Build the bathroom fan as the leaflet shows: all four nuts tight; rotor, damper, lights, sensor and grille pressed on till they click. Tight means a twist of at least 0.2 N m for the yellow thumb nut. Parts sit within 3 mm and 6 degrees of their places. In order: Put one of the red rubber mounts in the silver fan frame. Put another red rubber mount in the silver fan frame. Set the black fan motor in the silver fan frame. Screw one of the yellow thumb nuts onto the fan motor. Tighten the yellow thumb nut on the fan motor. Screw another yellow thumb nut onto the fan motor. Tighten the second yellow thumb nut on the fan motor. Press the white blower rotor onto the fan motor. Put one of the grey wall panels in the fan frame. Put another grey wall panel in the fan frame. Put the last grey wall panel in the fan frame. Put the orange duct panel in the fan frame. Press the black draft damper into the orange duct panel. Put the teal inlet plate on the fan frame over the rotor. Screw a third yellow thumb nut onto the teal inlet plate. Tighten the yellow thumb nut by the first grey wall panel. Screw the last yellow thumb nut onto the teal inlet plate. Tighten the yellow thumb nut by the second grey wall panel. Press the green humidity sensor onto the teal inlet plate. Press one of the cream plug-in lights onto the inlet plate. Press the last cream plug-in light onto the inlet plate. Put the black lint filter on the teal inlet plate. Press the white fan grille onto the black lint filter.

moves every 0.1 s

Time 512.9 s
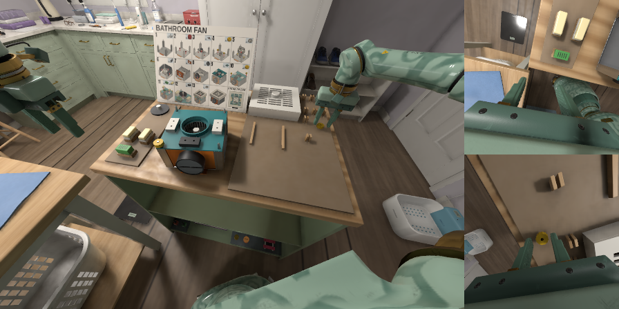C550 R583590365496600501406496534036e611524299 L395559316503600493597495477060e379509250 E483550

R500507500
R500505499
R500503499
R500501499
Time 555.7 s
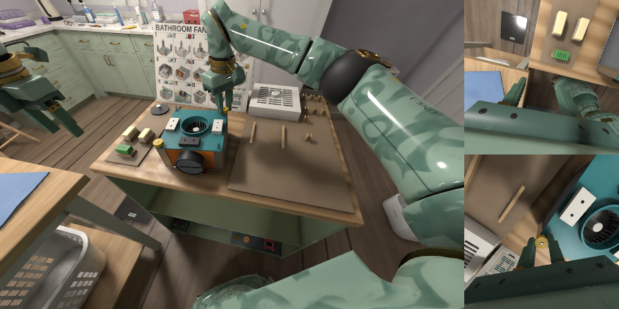C550 R492571359499600496423497436024e552528322 L395559316503600493597495477060e379509250 E483550

R498498499501515501500
hold
hold
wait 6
R499498499500499500508
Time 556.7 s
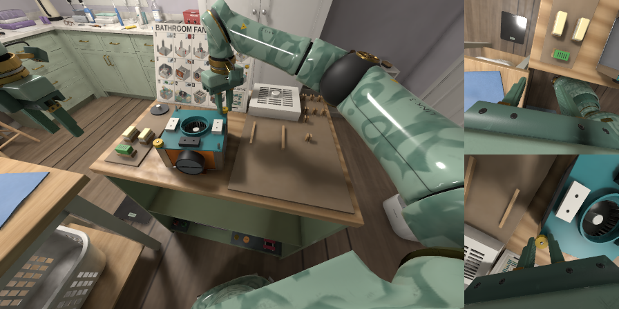C550 R492571359498600497418496443024e552529322 L395559316503600493597495477060e379509250 E483550

hold
hold
hold
R501500500500496500500
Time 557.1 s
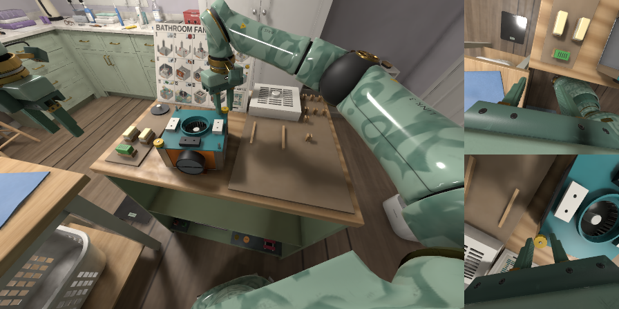C550 R492570359498600497418496443032e552529322 L395559316503600493597495477060e379509250 E483550

R500500500500487500500
R500499499500474500500
R500499499500462500500
R500499499500455500500
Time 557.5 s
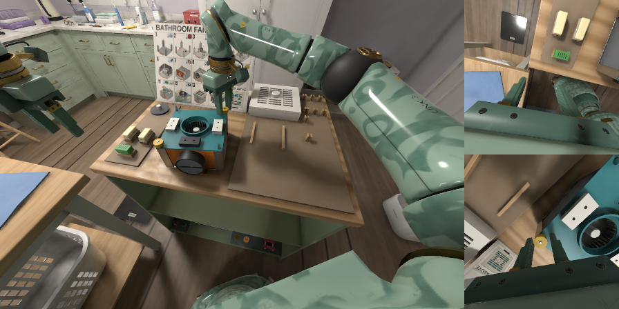C550 R492570359499600496443496418032e552527322 L395559316503600493597495477060e379509250 E483550

R500499499500453500500
R500499500500452500500
R501499500500452500500
R500499499499452500500
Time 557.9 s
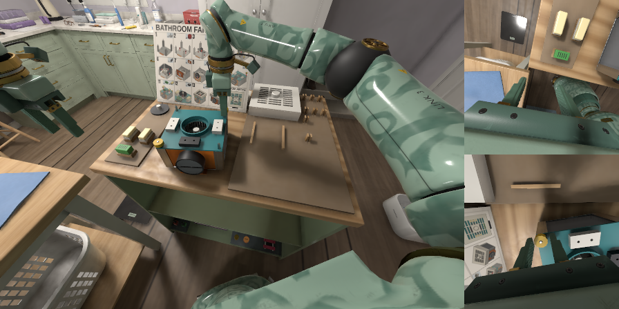C550 R491571359502600496508496400032e553524322 L395559316503600493597495477060e379509250 E483550

R500498499500452500500
R500499499500452500500
R501500500500452500500
R500499500500451500500
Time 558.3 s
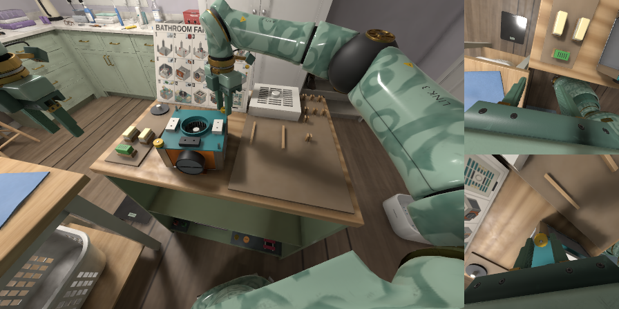C550 R491570359504600498571496430032e553521321 L395559316503600493597495477060e379509250 E483550

R500499499500452500500
R500499499500452500500
R500499500500452500500
R500500500500452500500
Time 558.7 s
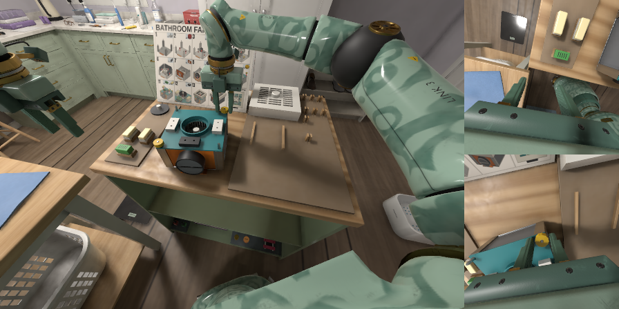C550 R491570359505600500599495484032e553519321 L395559316503600493597495477060e379509250 E483550

R501499500500452500500
R501499499500452500500
R500499499499452500500
R500500499499452500500
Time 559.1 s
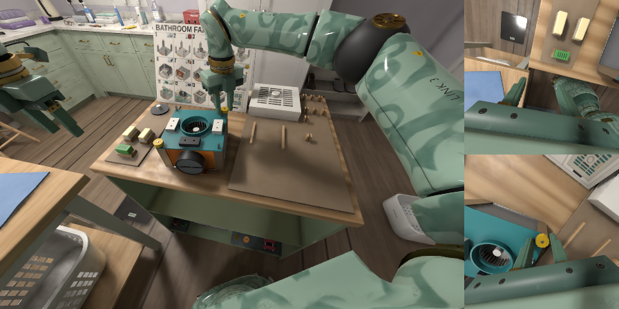C550 R491570359504600503580495559032e552517320 L395559316503600493597495477060e379509250 E483550

R500499500500452500500
R501499500500452501500
R500498499500452500500
R501499500500452500500
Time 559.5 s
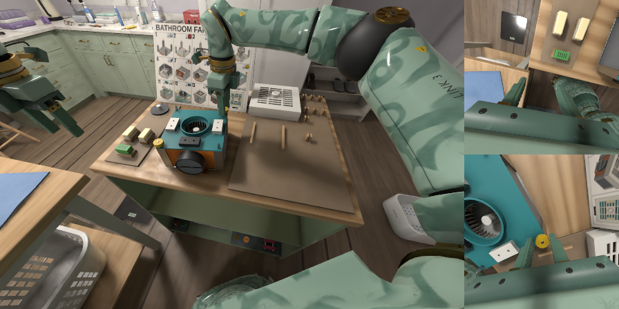C550 R491570359501600504532496595032e552515320 L395559316503600493597495477060e379509250 E483550

R500499500500452500500
R500499500500452500500
R500499499500452500500
R500499499500456500500
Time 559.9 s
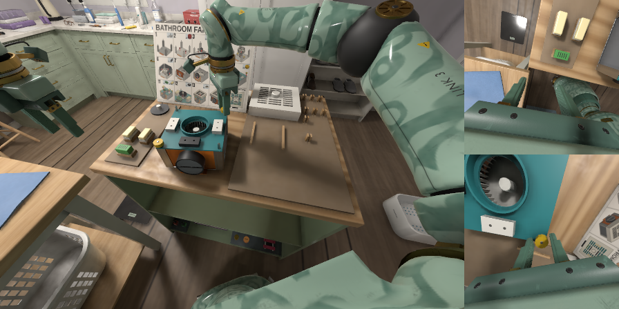C550 R491570359498600504463496593032e552513320 L395559316503600493597495477060e379509250 E483550

R500500499499466500500
R500500499499477500500
R500499499500489500500
hold
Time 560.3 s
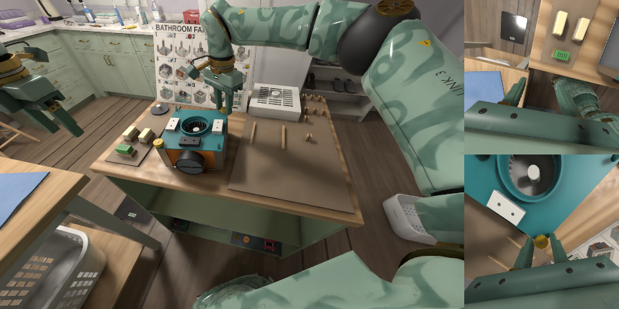C550 R491570358497600502426496567032e552513319 L395559316503600493597495477060e379509250 E483550

hold
hold
R501500500500500500468
hold
hold
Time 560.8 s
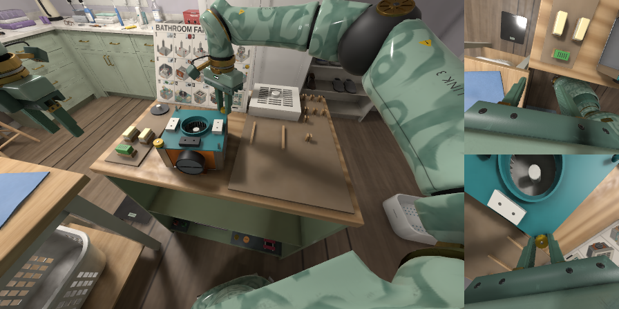C550 R491570358497600502426496567024e552513319 L395559316503600493597495477060e379509250 E483550

R500499500
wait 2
R500499500500510500500
R500499500500521500500e500505501
R500499500500533500500
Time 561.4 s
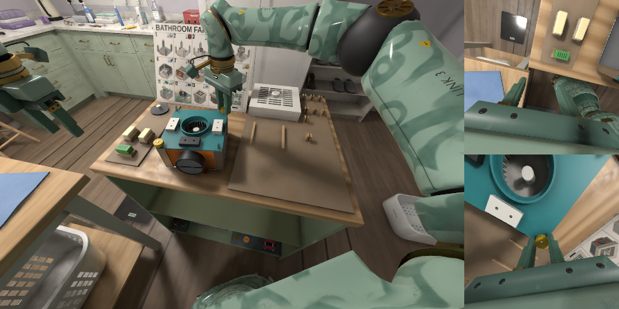C550 R491570358497600502432496574024e552513320 L395559316503600493597495477060e379508250 E483550

R500499499500543500500
R500499499500547500500
R500499499500548500500
R500499499500548500500
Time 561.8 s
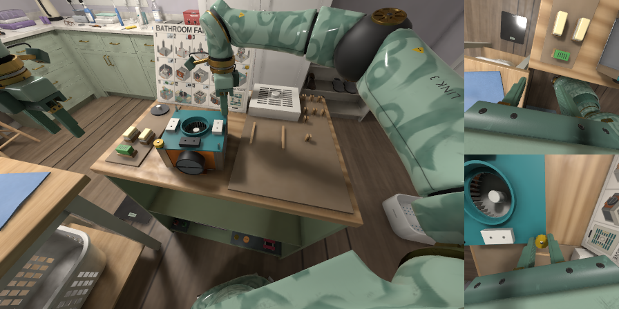C550 R491571359499600504496496600024e552516320 L395560316503600493597495477060e379509250 E483550

R500499499501548500500
R500499498501547500500
R500499498500547500500
R500499498500548500500
